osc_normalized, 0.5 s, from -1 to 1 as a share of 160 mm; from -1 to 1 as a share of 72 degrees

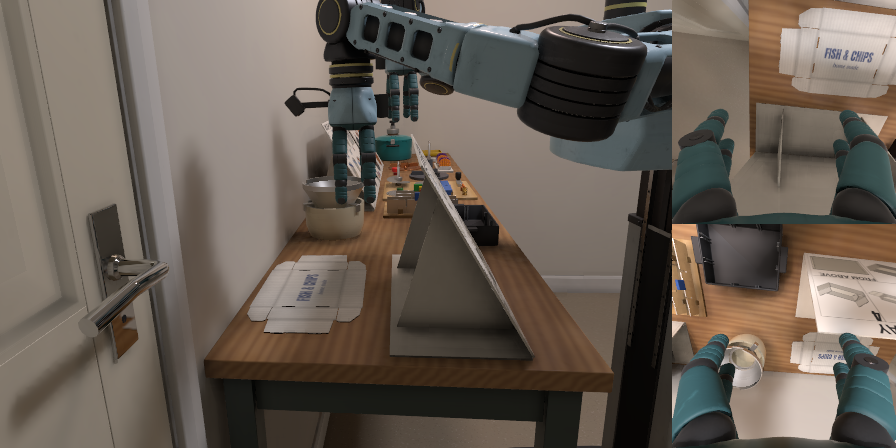R 402 -180 304, 0 0 -100, 0 100 0, 112, tips 19 -66 131, 19 66 131, -19 66 131, -19 -66 131. L 510 195 228, 0 0 -100, 0 -100 0, 112, tips 19 66 131, 19 -66 131, -19 -66 131, -19 66 131. Base. Camera 517 876 359, 3 -96 -27, -100 -2 -4

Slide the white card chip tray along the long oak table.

[0.000, 0.000, 0.004, 0.000, 0.000, 0.000, -1.00, 0.000, 0.000, 0.000, 0.000, 0.000, 0.000, 0.000, 0.000, 0.000, 0.000, 0.000, 0.000, -0.107, -0.016, 0.000, 0.000, 0.000, 0.000, -1.00, 0.000, 0.000, 0.000, 0.000, 0.000, 0.000, 0.000, 0.000, 0.000, 0.000, 0.000, 0.000, 0.105, 0.000, 0.004]
